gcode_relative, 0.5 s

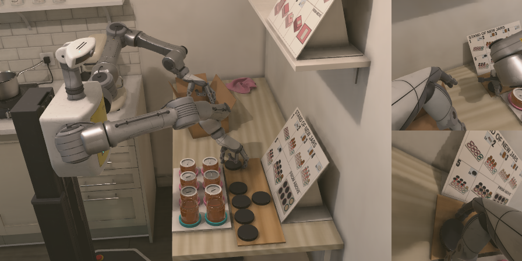R 640 160 25, 0 0 -100, 91 -42 0, 85, tips 10 0 134, 26 102 135, 7 101 135, -11 43 71. L 500 361 228, 4 -34 -94, -99 -13 0, 104, tips 9 10 133, 25 -111 135, 7 -113 135, -11 -44 71. Base. Camera 539 -1391 1101, -3 86 -50, 100 1 -5

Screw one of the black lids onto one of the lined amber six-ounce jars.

T1 G91 G1 X0.0 Y-0.1 Z-0.5 A0.0 B0.0 C0.0 S75.1
T1 M100 (thumb) 1.2 6.3 0.0
T1 M100 (index) 0.1 -5.1 0.0
T1 M100 (middle) 0.0 -5.2 0.0
